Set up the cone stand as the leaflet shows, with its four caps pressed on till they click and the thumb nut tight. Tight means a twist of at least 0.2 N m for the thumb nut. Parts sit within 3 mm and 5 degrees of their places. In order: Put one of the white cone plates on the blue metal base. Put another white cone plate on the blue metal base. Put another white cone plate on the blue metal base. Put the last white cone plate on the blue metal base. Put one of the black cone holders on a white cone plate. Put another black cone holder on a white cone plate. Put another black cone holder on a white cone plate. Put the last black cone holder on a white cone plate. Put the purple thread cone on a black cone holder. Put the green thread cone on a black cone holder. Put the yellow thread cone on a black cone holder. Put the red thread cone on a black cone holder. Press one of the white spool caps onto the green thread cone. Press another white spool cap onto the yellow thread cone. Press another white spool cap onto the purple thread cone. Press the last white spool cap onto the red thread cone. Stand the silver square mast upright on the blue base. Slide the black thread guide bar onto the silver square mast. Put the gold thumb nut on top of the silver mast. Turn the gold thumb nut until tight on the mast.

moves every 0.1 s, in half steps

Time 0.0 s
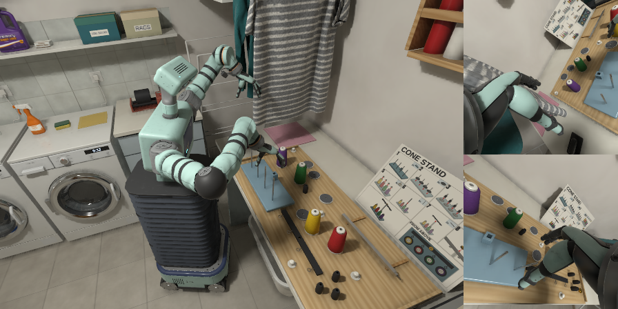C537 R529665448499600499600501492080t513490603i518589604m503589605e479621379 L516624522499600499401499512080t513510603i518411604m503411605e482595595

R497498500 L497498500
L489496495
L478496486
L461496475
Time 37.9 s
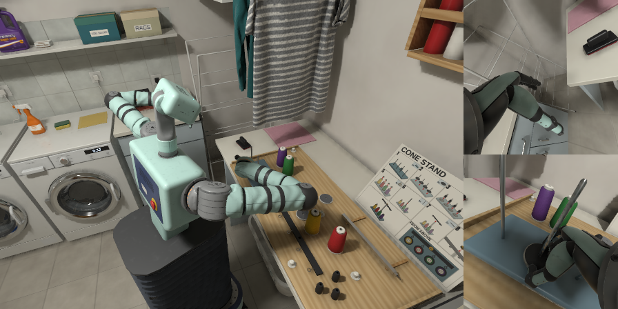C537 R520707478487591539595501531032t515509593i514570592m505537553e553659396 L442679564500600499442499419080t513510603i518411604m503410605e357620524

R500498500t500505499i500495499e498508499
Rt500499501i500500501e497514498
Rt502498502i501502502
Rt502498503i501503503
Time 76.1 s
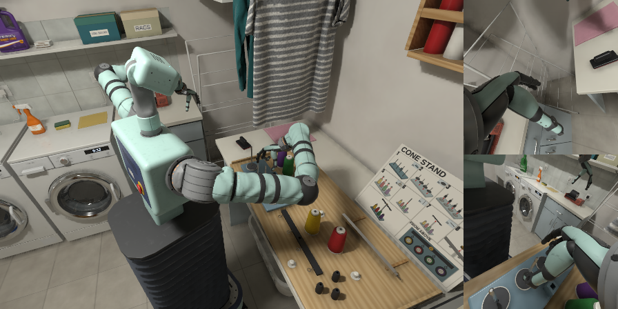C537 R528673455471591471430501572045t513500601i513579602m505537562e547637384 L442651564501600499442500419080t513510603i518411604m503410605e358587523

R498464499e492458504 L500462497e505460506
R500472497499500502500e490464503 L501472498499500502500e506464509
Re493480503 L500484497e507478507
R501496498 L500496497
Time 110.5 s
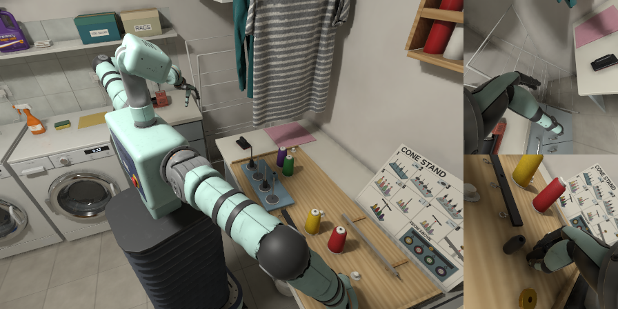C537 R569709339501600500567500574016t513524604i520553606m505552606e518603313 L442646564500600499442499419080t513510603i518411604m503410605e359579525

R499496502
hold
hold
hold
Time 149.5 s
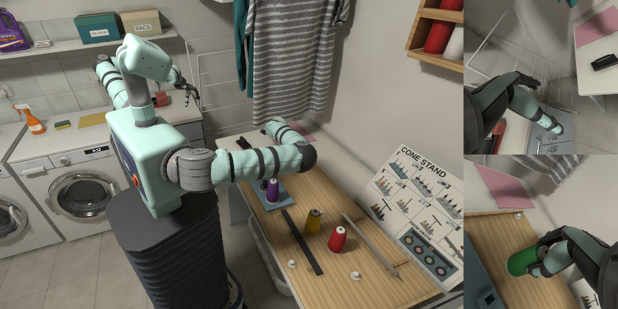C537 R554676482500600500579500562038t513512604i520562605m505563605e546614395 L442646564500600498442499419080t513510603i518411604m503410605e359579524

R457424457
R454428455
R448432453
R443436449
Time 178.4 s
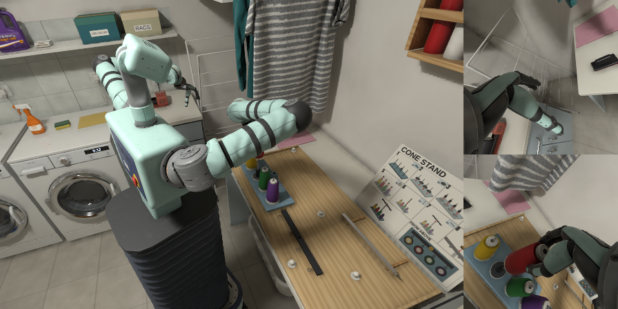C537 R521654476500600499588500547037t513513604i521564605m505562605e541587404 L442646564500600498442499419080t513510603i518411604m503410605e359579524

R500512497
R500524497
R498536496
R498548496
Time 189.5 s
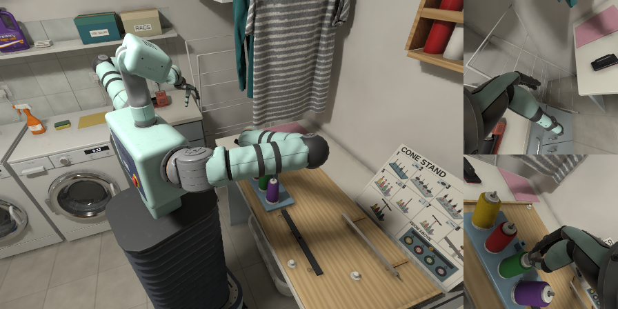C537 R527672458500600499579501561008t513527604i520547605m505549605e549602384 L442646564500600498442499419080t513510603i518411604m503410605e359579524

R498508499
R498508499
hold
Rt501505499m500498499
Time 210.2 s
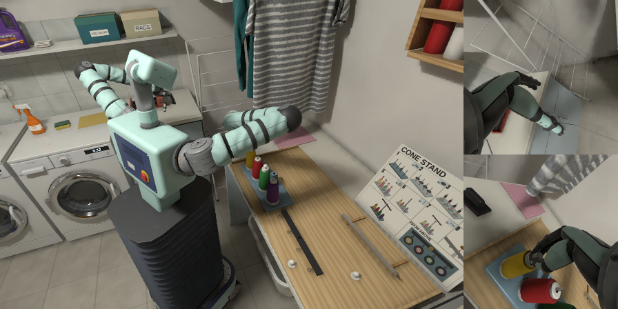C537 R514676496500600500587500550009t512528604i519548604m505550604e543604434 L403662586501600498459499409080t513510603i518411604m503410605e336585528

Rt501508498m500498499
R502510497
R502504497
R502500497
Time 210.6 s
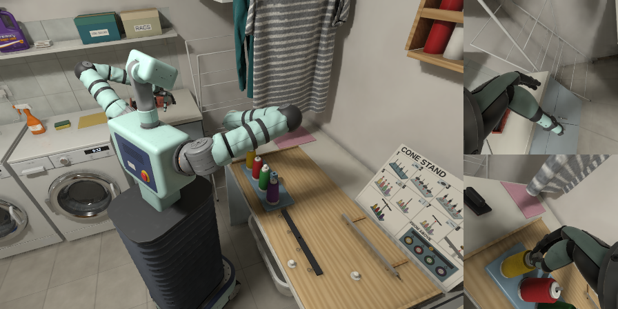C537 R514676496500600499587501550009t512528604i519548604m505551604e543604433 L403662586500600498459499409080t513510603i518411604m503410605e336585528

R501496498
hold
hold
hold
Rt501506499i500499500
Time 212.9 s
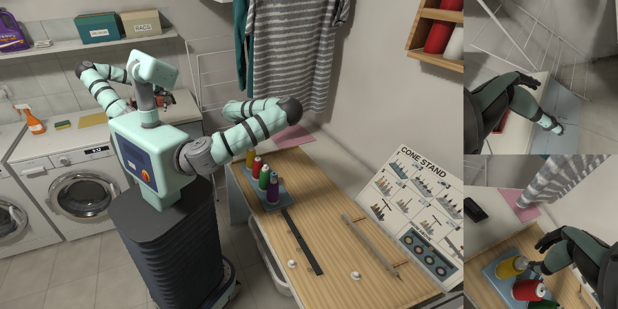C537 R514664496500600499587500549026t513520604i519558606m505559605e542596430 L403662586500600498459498409080t513510603i518411604m503410605e336585528

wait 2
R501496496
hold
R501498496
hold
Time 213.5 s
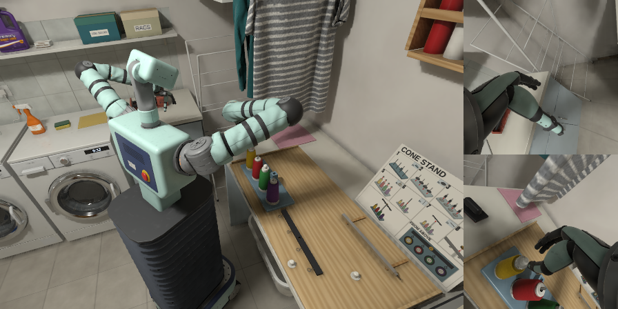C537 R514664496500600499587500549026t513520604i519558606m505559605e542596430 L403662586500600498459499409080t513510603i518411604m503410605e336585528

hold
hold
B498497496
B493488483
B485475466
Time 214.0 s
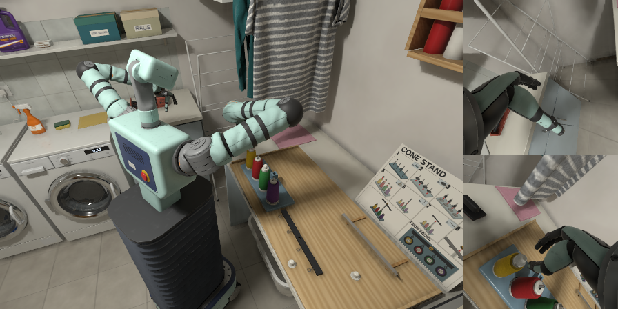C537 R516664493500600499588501547026t513520604i519558606m505559605e543596424 L407663585501600497457498410080t513510603i518411604m503410605e339585527

B478465452
B473458442
B471455438
B472457441
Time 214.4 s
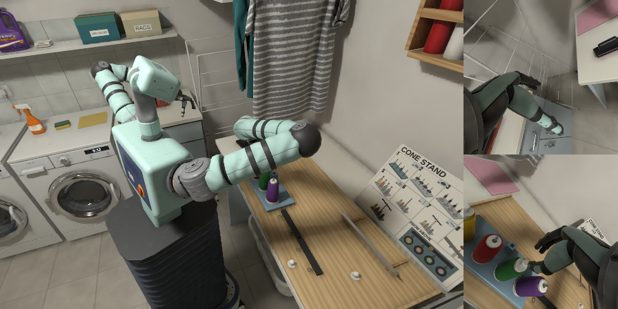C537 R528664459499600499594501534026t513520604i519558606m505559605e543596383 L433661566500600498444499417080t513510603i518411604m503410605e359584519

B477463449
B483473463
B491486480
hold
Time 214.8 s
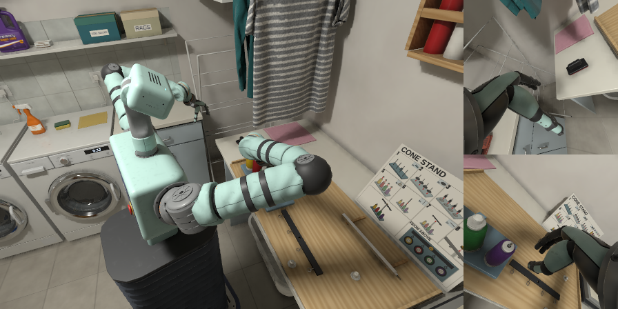C537 R533664427500600500598500521026t513520604i519558606m505559605e540596357 L454661546500600499433499425080t513510603i518411604m503410605e373585513

hold
hold
hold
hold
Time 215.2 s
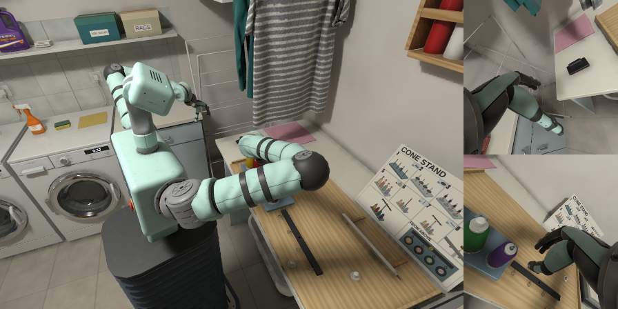C537 R533665429500600499598501521026t513520604i519558606m505559605e540596357 L455662549500600498433498426080t513510603i518411604m503410605e373585513

hold
hold
hold
R501500498
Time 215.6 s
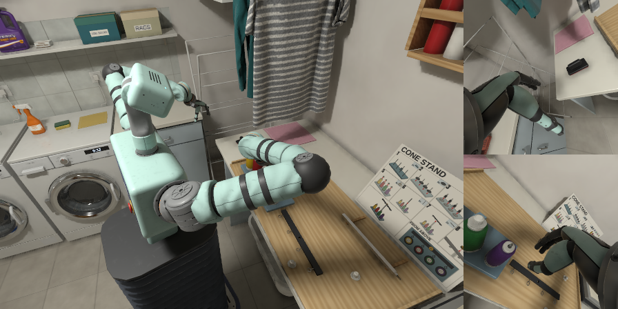C537 R533664428500600499598500521026t513520604i519558606m505559605e540596357 L455662547500600498433499426080t513510603i518411604m503410605e373585513

R512504484
R524512466
R537520445500498500500
R549528432
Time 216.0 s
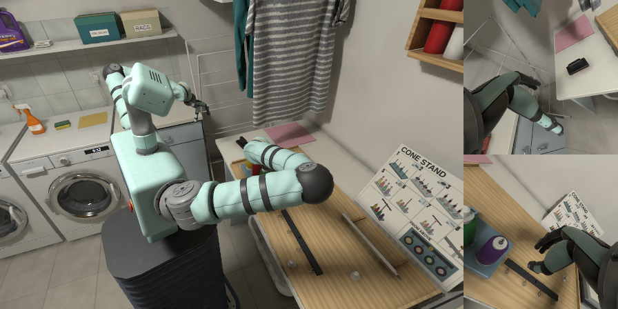C537 R538667422500600499598501521026t513520604i519558606m505559605e540600348 L455662548500600498433498426080t513510603i518411604m503410605e373585513

R556532425500498500500
R558532426500496500500
R560530427501496498500
R560530427501496498500
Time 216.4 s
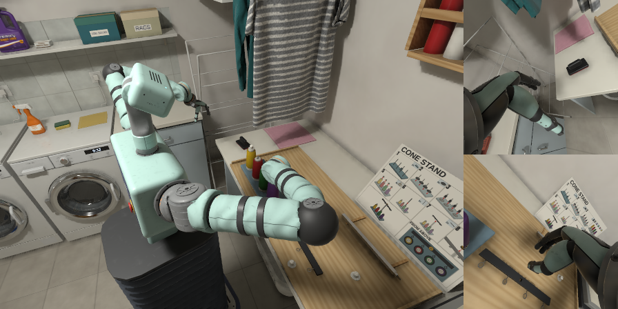C537 R550674407499600499597501524026t513520604i519558606m505559605e536606328 L455662547500600498433499426080t513510603i518411604m503410605e373585513

R559532424
R560532423500498500500
R560532423500496500500
R559530424
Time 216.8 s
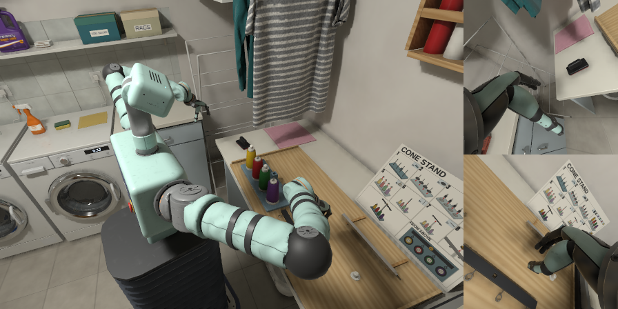C537 R565683388499600499596501527026t513520604i519558606m505559605e529609314 L455662547500600498433499426080t513510603i518411604m503410605e373585513

R558528426500496497500
R558526426
R558528426500498500500
R558532426500498500500e495502494
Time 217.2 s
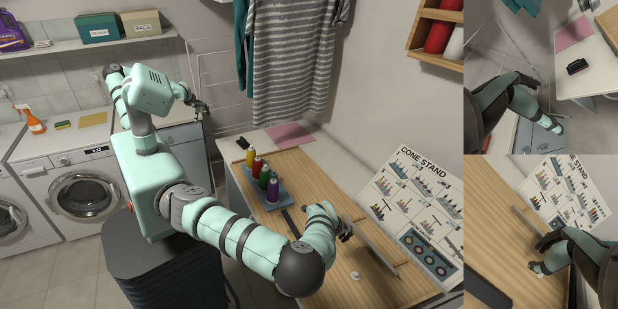C537 R578690372499600499596501529026t513520604i519558606m505559605e524610308 L455662547500600498433499426080t513510603i518411604m503410605e373585513

R556532429501498498500
R551528436501498498500
R541522446
R528514461
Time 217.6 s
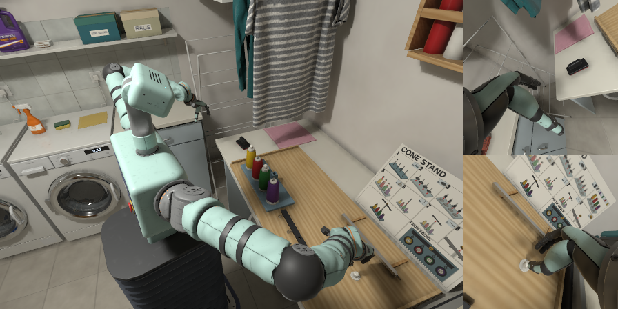C537 R590697358499600499595501531026t513520604i519558606m505559605e524612308 L455662547500600498433499426080t513510603i518411604m503410605e373585513

R512504479
R503498492
R498496499498498499500
hold
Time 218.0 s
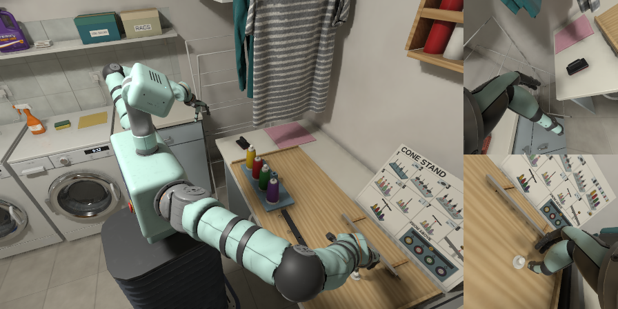C537 R592698355500600499595500531026t513520604i519558606m505559605e524612308 L455662547500600498433499426080t513510603i518411604m503410605e373585513

hold
hold
hold
R496512502
R495528504
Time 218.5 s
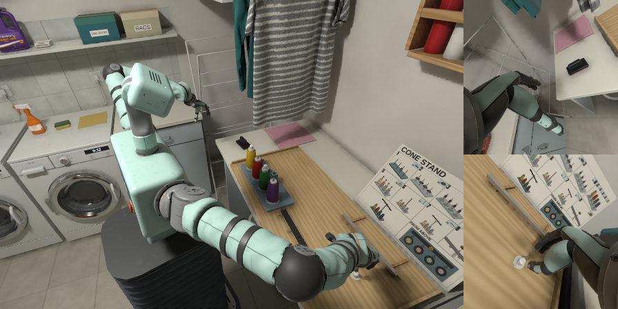C537 R592699355500600499595500531026t513520604i519558606m505559605e525613308 L455662547500600498433499426080t513510603i518411604m503410605e373585513

R495540504502502501500
R498544503
R498534503
R497520500
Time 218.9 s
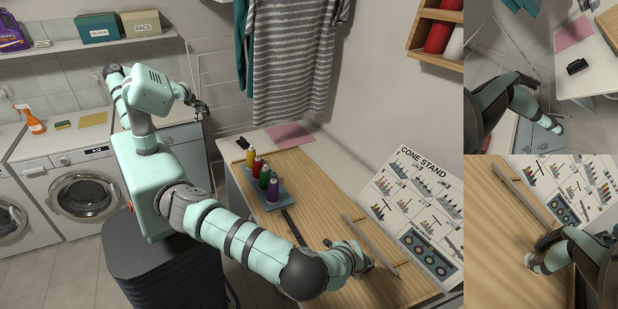C537 R591708356499600500595501531026t513520604i519558606m505559605e527618310 L455662547500600498433499426080t513510603i518411604m503410605e373585513

R496510499
hold
hold
hold
R500496497t500503500i501497500m500498500
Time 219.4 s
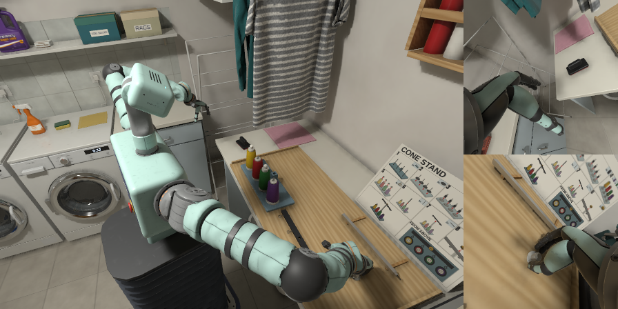C537 R591710356499600499595501531026t513520604i519558606m505559605e528619311 L455662547500600498433499426080t513510603i518411604m503410605e373585513

R498496496t500505500i501494500m500496500
hold
Rt500504500i500494499m500496500
Rt500504500i500494499m500496500
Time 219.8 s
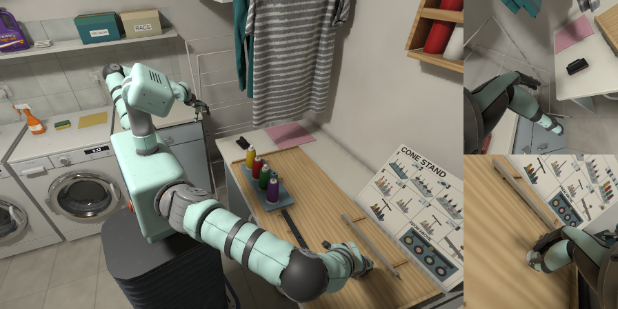C537 R591710356499600499595501531017t513524604i520553606m505555605e527619310 L455662547500600498433499426080t513510603i518411604m503410605e373585513

Ri500495500m500496500
Rt500504500i500496500m500496500
Rt500499500i499501500m500496500
Rm500496500
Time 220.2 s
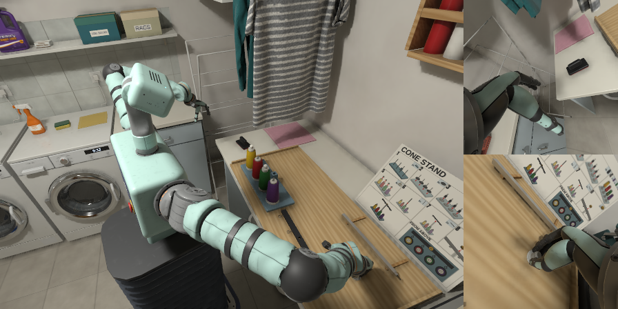C537 R591710356499600499595501531010t513526605i521549605m505551605e527619310 L455662547500600498433499426080t513510603i518411604m503410605e373585513

Rt500503499i499498500m500500499
Rt500508498i500495499m500500499
Rt500507499i500496500
hold
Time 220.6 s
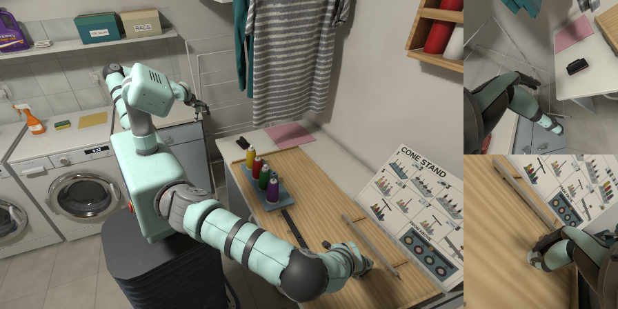C537 R591710356499600499595501531009t512528604i520548606m505551605e527619310 L455662547500600498433499426080t513510603i518411604m503410605e373585513

Rt501505499i499497499m500498500
R497492500m500498499
R496482502t501506498i499496498
R490470510
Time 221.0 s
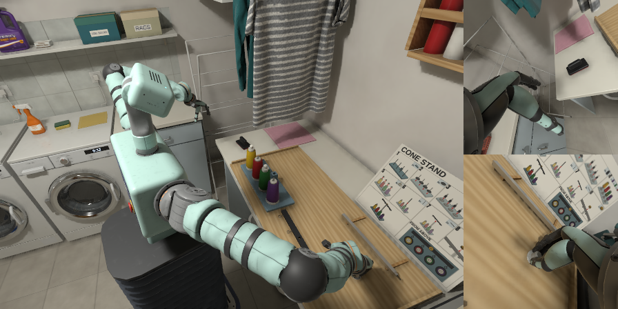C537 R591708356499600499595501530009t512528604i520548606m505550605e527618310 L455662547500600498433499426080t513510603i518411604m503410605e373585513

R473460535
R458454556
R447452570t502507498m500497499
R443452580i499495498e506482512
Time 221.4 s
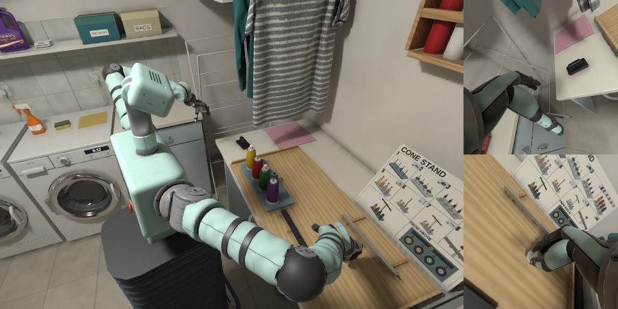C537 R584701365500600499595500530009t512528604i520548605m505551605e526614309 L455662547500600498433499426080t513510603i518411604m503410605e373585513

R442456581
R442458581
R441460583
R441460583
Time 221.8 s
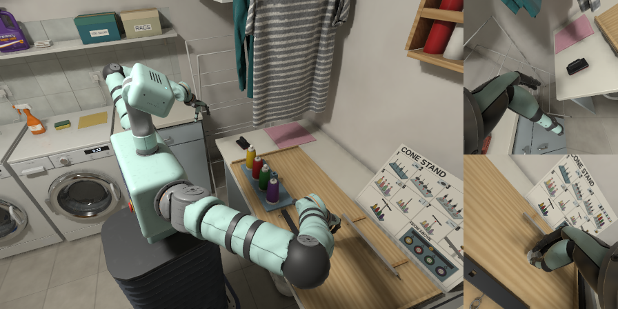C537 R570690386500600499595500530008t513528604i520548605m506550604e529612314 L455662547500600498433499426080t513510603i518411604m503410605e373585513

R440458580
R440458580
R441460579e531490567
R443462580e531486574
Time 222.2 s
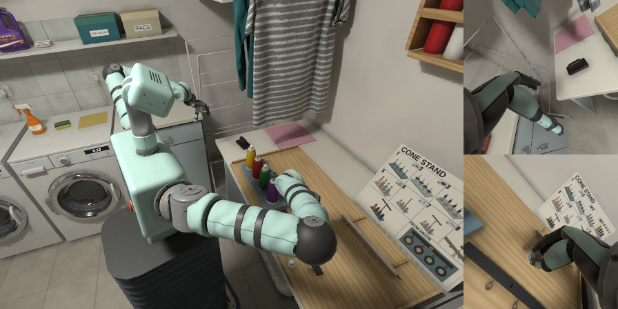C537 R557682404500600499595500530008t513528604i520548605m506550604e536611326 L455662547500600498433499426080t513510603i518411604m503410605e373585513

R443462580e527488579
R442462581e523484588
R443464582
R443464582
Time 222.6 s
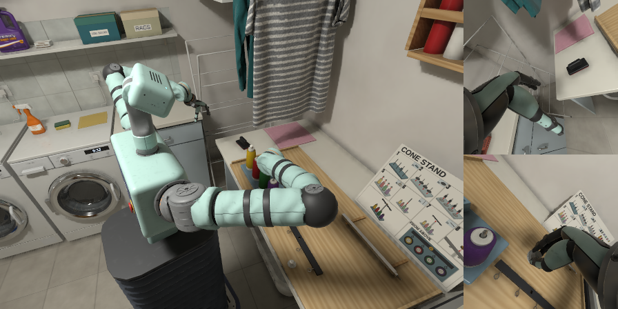C537 R545674422500600499595501530008t513528604i520548605m506550604e541607345 L455662547500600498433498426080t513510603i518411604m503410605e373585513

R443466580
R447474570
R458492551
R473504530
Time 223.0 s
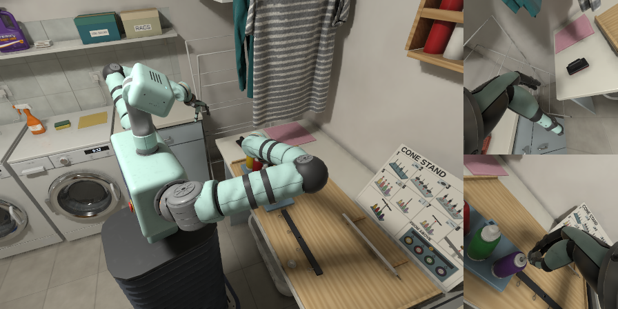C537 R535669437500600499595501530008t513528604i520548605m506550604e541603364 L455662548500600498433498426080t513510603i518411604m503410605e373585512

R490504510
hold
hold
hold
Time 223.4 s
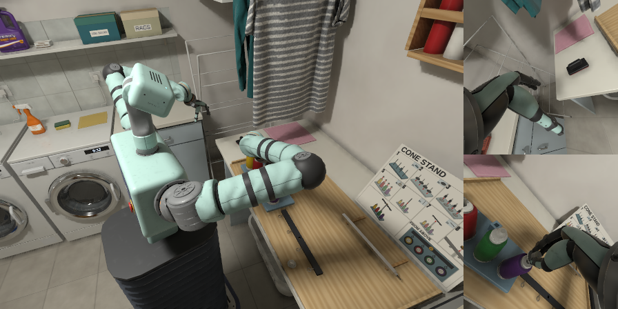C537 R533670440499600499595501530008t513528604i520548605m506550604e541604366 L455662547500600498433499426080t513510603i518411604m503410605e373585512

hold
R498500496
R499504494
R499506494
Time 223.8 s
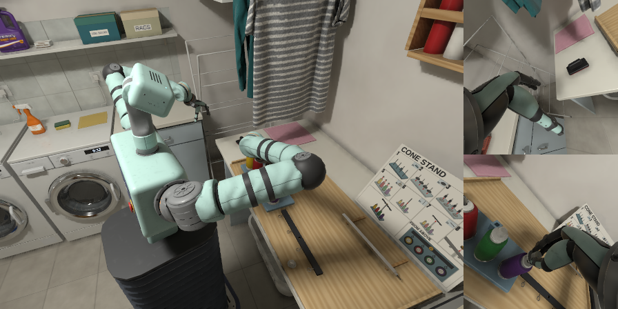C537 R533671440499600499595501531008t513528604i520548605m506550604e542604366 L455662548500600498433499426080t513510603i518411604m503410605e373585512

R498508496
R498508496
R498508496
R500512497
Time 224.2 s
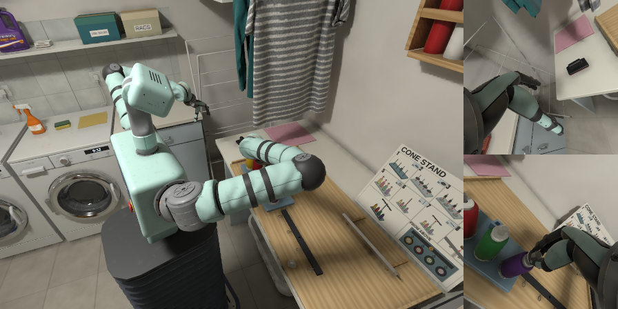C537 R532672440500600500595500531008t513528604i520548605m506550604e542605367 L455662548500600498433499426080t513510603i518411604m503410605e373585512

R500516497
hold
hold
R500508497
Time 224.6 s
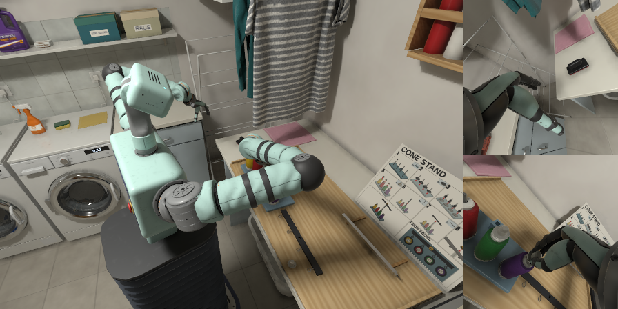C537 R533672440500600500595500531008t513528604i520547605m505550603e542605367 L454662547500600498433499426080t513510603i518411604m503410605e373585513

R500498497
R501490496
R499484494
R496486495
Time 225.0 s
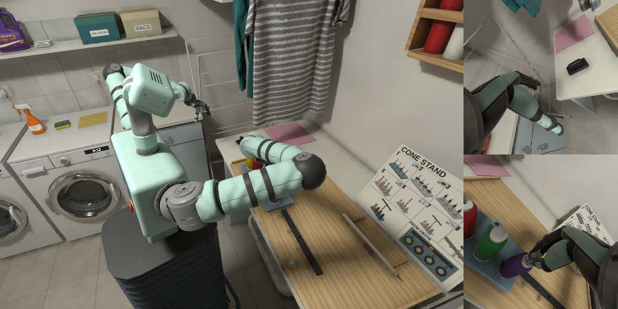C537 R533671440499600499595501531008t513528604i520547605m506550604e541604366 L455662548500600498433498426080t513510603i518411604m503410605e373585513

hold
hold
hold
hold
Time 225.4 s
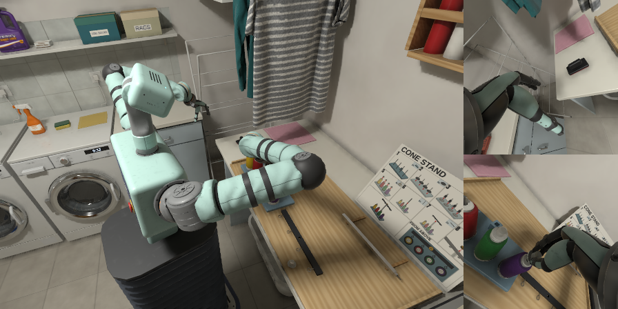C537 R532670439499600499595501531008t513528604i520548605m506550604e541604366 L455662548500600498433499426080t513510603i518411604m503410605e373585512

hold
hold
R501496496
hold
